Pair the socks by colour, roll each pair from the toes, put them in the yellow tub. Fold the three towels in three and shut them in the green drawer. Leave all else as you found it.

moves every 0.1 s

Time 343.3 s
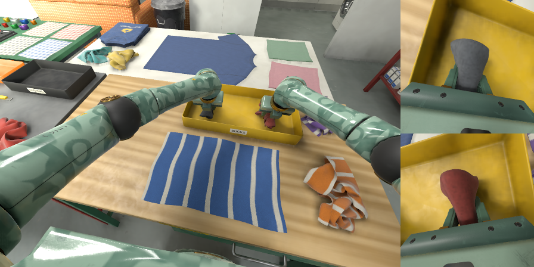C552 R573632378509589544598500480032e591566287 L511632389507589545599500485033e457567314 E510552

R503510499 L501511499
R502509499 L501509499
R502507499 L501507500
R502505499 L500505500
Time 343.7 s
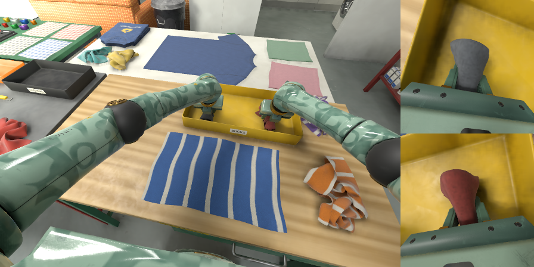C552 R574636378509589544598501480032e590568286 L511636389507589545599500485033e460568312 E510552

R501503499 L501503499
R501502499
L500502499
hold
R500500500
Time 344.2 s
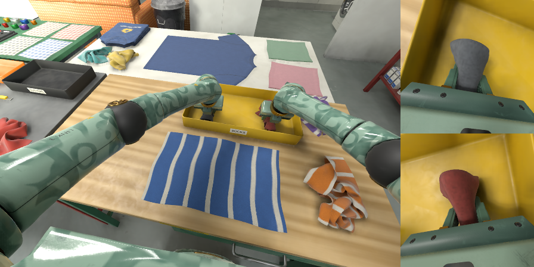C552 R575636377509589544598500480032e590569286 L512636389507589545599500485033e460568312 E510552

R500500500500500500520 L500502499500500500519
R501499500 L501500499
L501499499
R501498500
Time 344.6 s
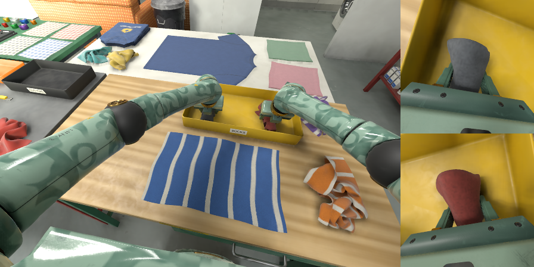C552 R575636377509589544598500480052e590569286 L512636388507589545599500485052e460568312 E510552

L500498499
hold
L500499500
hold
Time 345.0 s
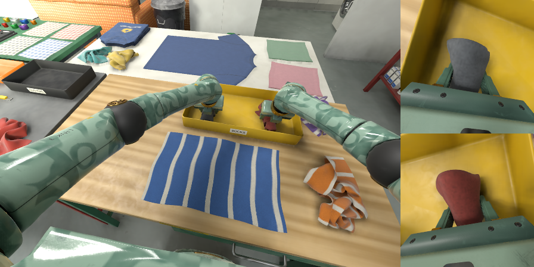C552 R575636377509589544598500480052e590569286 L512636388507589545599500485052e460568312 E510552

hold
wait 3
L500500500
hold
hold
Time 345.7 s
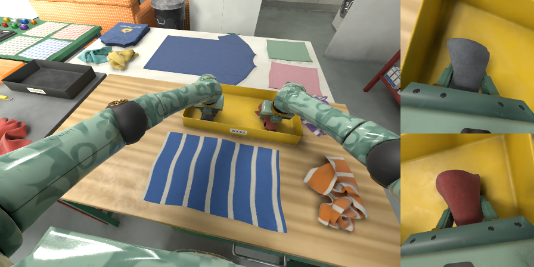C552 R575636377509589544598500480052e590569286 L512636389507589545599500485052e461568312 E510552

R500499499500500499522 L500499500500500500522
R501499499 L501499500
hold
hold
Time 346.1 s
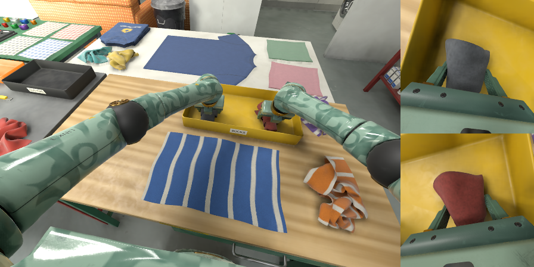C552 R575636377509589544598500480074e590569286 L512636389507589545599500485074e461568312 E510552

hold
hold
hold
hold
R500499500500500500524 L500500499500500500524
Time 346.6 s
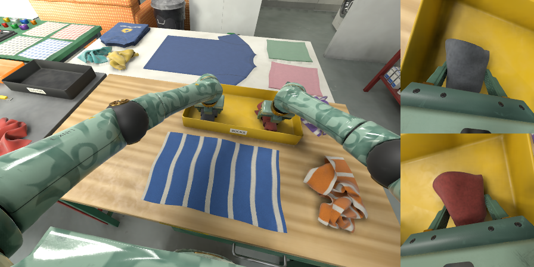C552 R575636377509589544598500480079e590569286 L512636389507589545599500485074e461568312 E510552

hold
R501499499 L501499499
R501500499
hold
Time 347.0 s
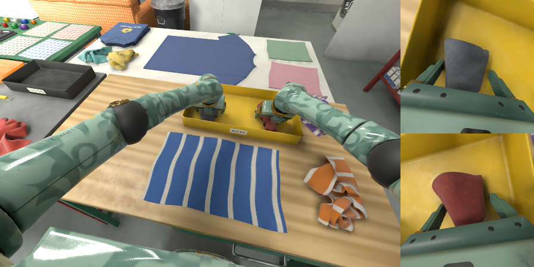C552 R576636377509589544598500480098e591569286 L513635389507589545599500485098e461568312 E510552

hold
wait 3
R500497499 L500497499
R500494498e506495500 L499494498
R499490497e508493499 L499491497
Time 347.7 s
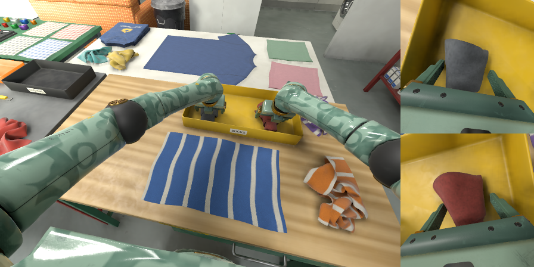C552 R576635377509589544598500480098e592568286 L512634388507589545599500485098e460568312 E510552

R499488496 L500488497
R499485496 L499485496e490493505
R499484495 L499484494e488493506
R499483494 L498483494
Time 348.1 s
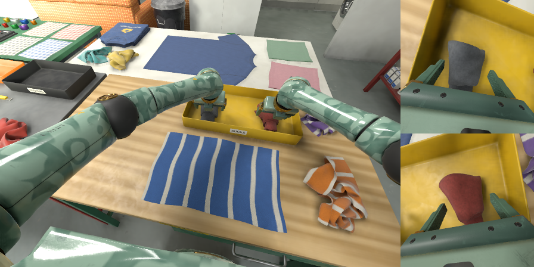C552 R575629375509589544598500480098e596565285 L512628387507589545599500485098e455566314 E510552

R499482493 L499481493
R498475491 L498474492
R498471489 L496471489
R497472486 L495472486
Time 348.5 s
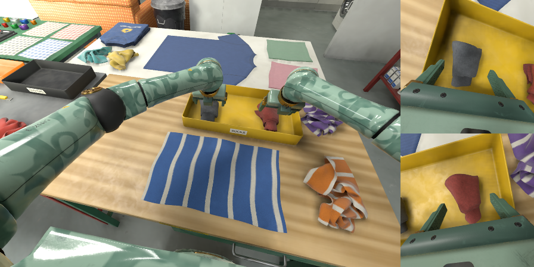C552 R574620372509589545598500480098e601561283 L511619384507589545599500485098e448563316 E510552

R497477484 L493478485
R499485481 L490487484499500501500
R502492478498500501500 L486495482498500501500
R506496473497500501500 L479498480497500500500
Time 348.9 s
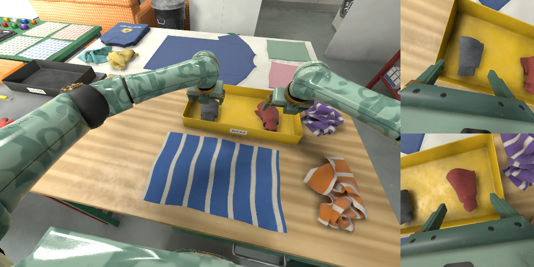C552 R574611363509589544598500480098e608558279 L507611376506589545599500485098e439562317 E510552

R510496468496500501500 L472499478495500500500e466497498
R514497463494500501500 L465500476494501501500
R517498460493500501500 L461500475494501502500
R520498457493500501500 L457500474493501501500
